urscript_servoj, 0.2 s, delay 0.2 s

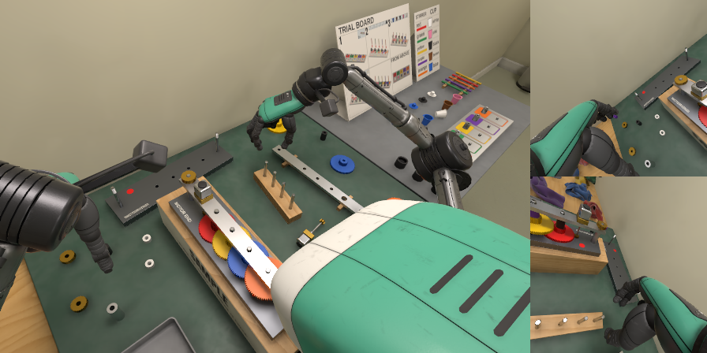R joints 117 56 -65 97 102 -83 -7, 577 -180 145, 0 0 -100, 61 79 0, 45, tips 15 15 125, 24 74 126, 6 76 125, -10 40 66, -21 39 60. L joints 122 53 -46 110 81 -115 49, 498 223 247, 0 0 -100, -100 0 0, 96, tips 15 12 123, 21 -106 124, 4 -106 125, -13 -107 122, -28 -104 102. Torso joints 80. Base. Camera 201 189 621, 48 -46 -75, -62 -78 8
servoj([2.0377, 0.9730, -1.1262, 1.6950, 1.7856, -1.4406, -0.1253]) # right
rq_move(136) # right
set_thumb([0.015, 0.015, 0.125]) # right
set_index([0.024, 0.074, 0.126]) # right
set_middle([0.006, 0.076, 0.125]) # right
set_ring([-0.010, 0.040, 0.066]) # right
set_little([-0.021, 0.039, 0.060]) # right
servoj([2.1220, 0.9298, -0.8054, 1.9205, 1.4216, -2.0111, 0.8498]) # left
rq_move(0) # left
set_thumb([0.015, 0.012, 0.123]) # left
set_index([0.021, -0.106, 0.124]) # left
set_middle([0.004, -0.106, 0.125]) # left
set_ring([-0.013, -0.107, 0.122]) # left
set_little([-0.028, -0.104, 0.102]) # left
set_torso([0.080])
set_base([0.000, 0.000, 0.0000])

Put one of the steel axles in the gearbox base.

servoj([2.0029, 0.9987, -1.1827, 1.7459, 1.7616, -1.3475, -0.1253]) # right
rq_move(164) # right
set_thumb([0.015, 0.020, 0.125]) # right
set_index([0.024, 0.070, 0.126]) # right
set_middle([0.006, 0.070, 0.125]) # right
servoj([2.1320, 0.9256, -0.8025, 1.9156, 1.4239, -2.0181, 0.8495]) # left
set_torso([0.078])
